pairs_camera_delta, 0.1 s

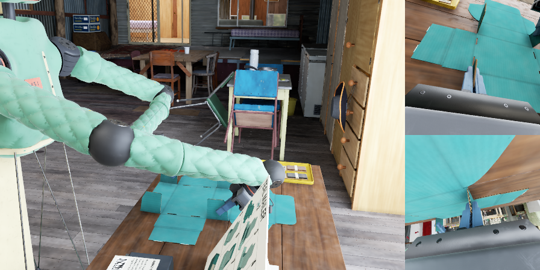R 59 245 1240, -73 60 33, -18 29 -94, 2. L -115 155 1494, 76 65 6, -18 30 -94, 2. Base. Camera 646, 1 -95 -30

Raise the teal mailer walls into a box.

R: position x=+0 y=+0 z=+1 rotation rx=+0.1 ry=+0.1 rz=+0.1 grip=-2 | L: position x=+6 y=+0 z=-1 rotation rx=+1.5 ry=-2.7 rz=+8.5 grip=-2 | base forward=+0 left=+0 turn_left=+0.0
